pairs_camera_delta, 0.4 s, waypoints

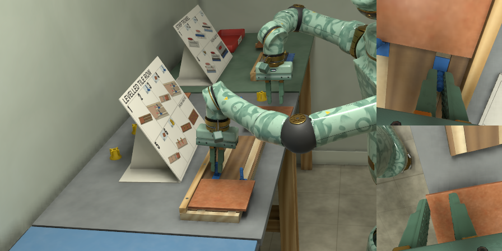R 279 -83 1873, 10 92 38, -96 -1 27, 26. L 81 117 1654, 1 92 40, -97 -10 24, 8. Base. Camera 799, -10 -92 -38

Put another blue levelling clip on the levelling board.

R: position x=+0 y=+0 z=+0 | L: position x=-6 y=+5 z=-7 rotation rx=-1.3 ry=+2.2 rz=-5.1 grip=-8 | base forward=+0 left=+0 turn_left=+0.0
